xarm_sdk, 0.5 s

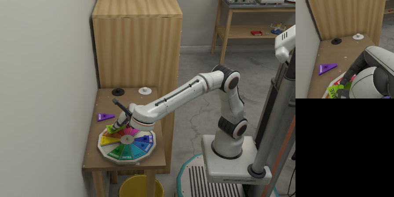R 635 160 78, 63 -17 -76, -32 -94 -6, 1, tips 22 49 176, 23 80 178, 9 63 93, -14 60 83, -30 58 75. Camera 457 1069 881, 3 -81 -58, -100 -4 0
arm.set_servo_cartesian([634.8, 159.5, 77.5, -175.5, -40.5, -21.8])
arm.set_gripper_position(6)
arm.move_thumb(21.7, 49.4, 176.4)
arm.move_index(22.7, 80.3, 178.2)
arm.move_middle(9.4, 63.0, 93.0)
arm.move_ring(-14.2, 59.5, 83.1)
arm.move_little(-30.3, 57.8, 75.3)

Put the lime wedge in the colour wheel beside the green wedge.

arm.set_servo_cartesian([649.1, 238.2, 55.2, -171.5, -42.2, -16.3])
arm.set_gripper_position(0)
arm.move_thumb(22.5, 60.4, 173.2)
arm.move_index(24.7, 70.2, 175.3)
arm.move_middle(9.4, 64.0, 90.0)
arm.move_ring(-15.1, 61.2, 79.4)
arm.move_little(-30.3, 58.8, 73.4)
